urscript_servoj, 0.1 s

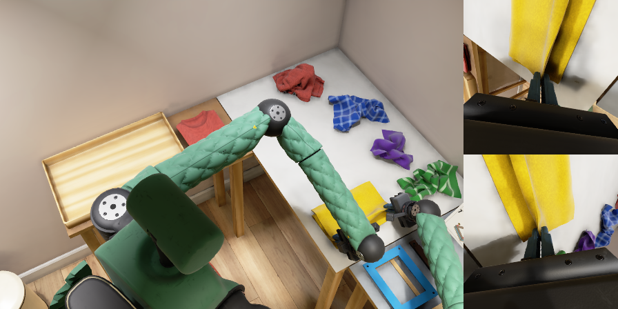R joints 70 55 -86 96 100 -47 -131, 828 -243 43, 19 58 -79, 25 75 61, 5. L joints 94 -7 -118 95 -94 99 -96, 609 -176 44, 19 59 -79, -25 -75 -62, 4. Torso joints 686. Base. Camera -148 -445 1620, 40 41 -82, 67 -74 -4
servoj([1.2237, 0.9541, -1.5040, 1.6814, 1.7530, -0.8249, -2.2798]) # right
rq_move(244) # right
servoj([1.6340, -0.1189, -2.0568, 1.6575, -1.6378, 1.7306, -1.6836]) # left
rq_move(245) # left
set_torso([0.686])
set_base([0.000, 0.000, 0.0000])

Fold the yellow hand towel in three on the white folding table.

servoj([1.2252, 0.9615, -1.5202, 1.6811, 1.7633, -0.8097, -2.2942]) # right
rq_move(250) # right
servoj([1.6226, -0.1342, -2.0607, 1.6445, -1.6402, 1.7295, -1.6771]) # left
rq_move(251) # left
set_base([0.000, 0.000, 0.0004])
